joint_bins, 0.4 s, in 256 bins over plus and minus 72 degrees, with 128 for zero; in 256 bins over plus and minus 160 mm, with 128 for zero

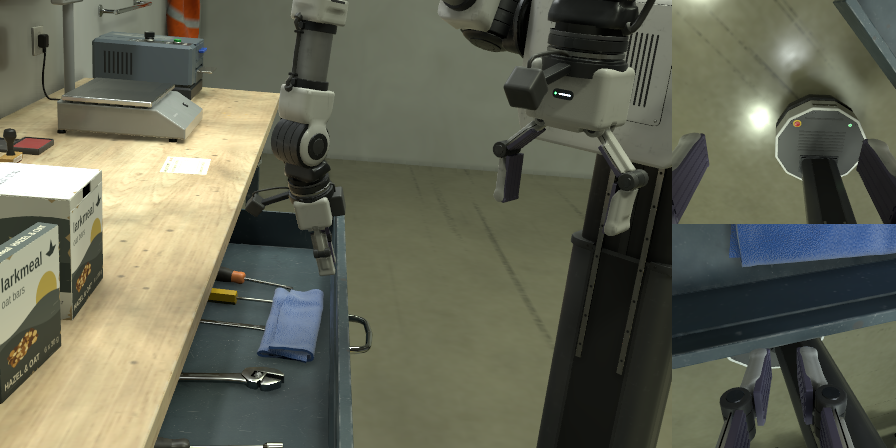R joints 113 4 106 -6 -27 49, 429 -272 180, -34 1 -94, -70 -68 25, 19. L joints 129 0 66 0 -63 0, 680 247 448, 0 0 -100, 0 -100 0, 96. Torso joints 809. Camera 1315 579 650, -69 -65 -31, -70 71 8

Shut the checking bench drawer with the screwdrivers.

126 114 145 166 153 101 1 128 128 127 128 128 128 255 128
